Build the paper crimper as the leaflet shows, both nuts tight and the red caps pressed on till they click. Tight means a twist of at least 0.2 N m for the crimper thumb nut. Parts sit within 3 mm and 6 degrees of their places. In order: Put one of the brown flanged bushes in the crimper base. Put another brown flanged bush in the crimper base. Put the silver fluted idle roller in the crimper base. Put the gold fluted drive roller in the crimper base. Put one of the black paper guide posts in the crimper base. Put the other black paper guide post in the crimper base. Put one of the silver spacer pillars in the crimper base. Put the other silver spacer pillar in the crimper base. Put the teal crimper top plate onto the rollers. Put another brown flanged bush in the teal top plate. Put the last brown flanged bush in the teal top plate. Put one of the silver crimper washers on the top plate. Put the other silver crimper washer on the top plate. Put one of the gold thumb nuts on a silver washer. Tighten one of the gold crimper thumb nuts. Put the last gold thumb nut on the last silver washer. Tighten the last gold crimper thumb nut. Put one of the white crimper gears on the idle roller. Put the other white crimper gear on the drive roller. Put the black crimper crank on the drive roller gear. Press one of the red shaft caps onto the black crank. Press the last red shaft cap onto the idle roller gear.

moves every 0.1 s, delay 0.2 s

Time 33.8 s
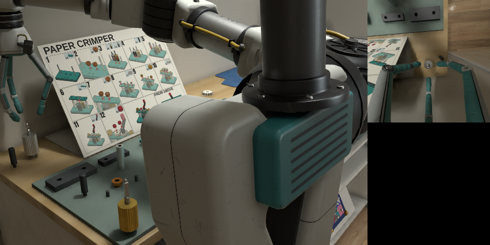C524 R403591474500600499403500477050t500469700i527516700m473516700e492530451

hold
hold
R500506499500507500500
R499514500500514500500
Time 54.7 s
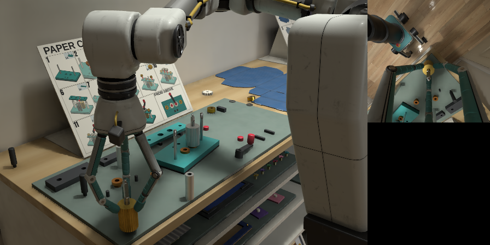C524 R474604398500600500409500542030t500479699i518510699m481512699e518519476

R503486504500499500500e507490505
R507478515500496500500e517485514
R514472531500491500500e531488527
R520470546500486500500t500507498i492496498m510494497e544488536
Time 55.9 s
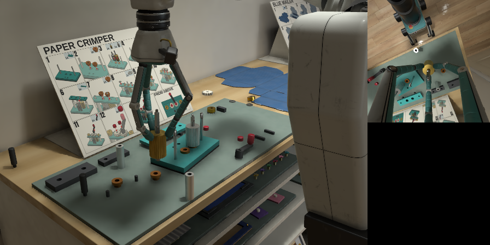C524 R488582436500600498400500505029t500479699i517510699m481511699e556512500

R527480566501479500500
R524496557500481500500e553511511
R517518542
R508537524501494499500
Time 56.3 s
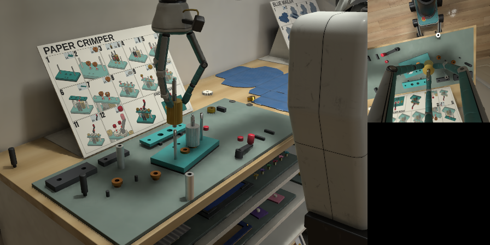C524 R496575458500600498402500483029t500479699i517510699m481511699e576514505

R501549511501498499500
R498549503
R499542500
R500529499
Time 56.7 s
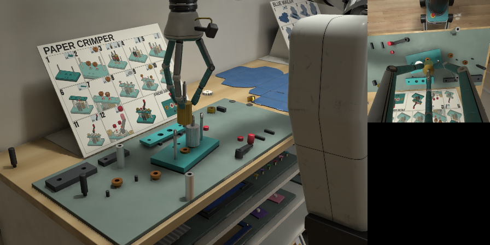C524 R499586467501600498403501475029t500479699i517510699m481511699e580522506

R501516499
hold
hold
hold
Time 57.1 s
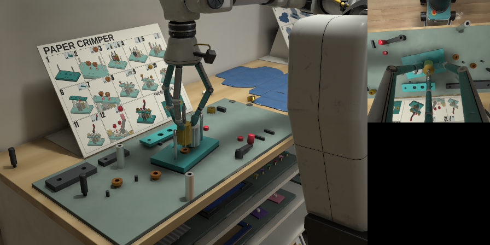C524 R498596467501600498403501475029t500479699i517510699m481511699e580526507

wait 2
R500499499i489496497
R500500499
hold
R500500499
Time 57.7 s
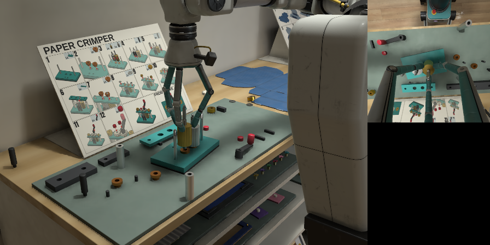C524 R499597468501600499403501475029t500479699i517510699m481511699e580527507

R501500499
R501501499
hold
R500501499
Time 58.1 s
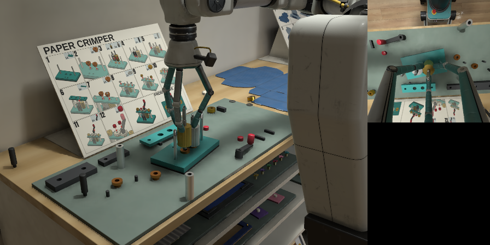C524 R499597468501600499403501475029t500479699i517511699m481511699e581527507

R500500499
R500500499
R501500499
R501500499
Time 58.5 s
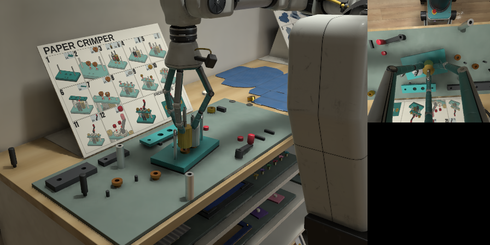C524 R499598468501600499403501475029t500479699i517511699m481511699e581527507

R501501499
Ri490494497m513493496
R500501499
hold
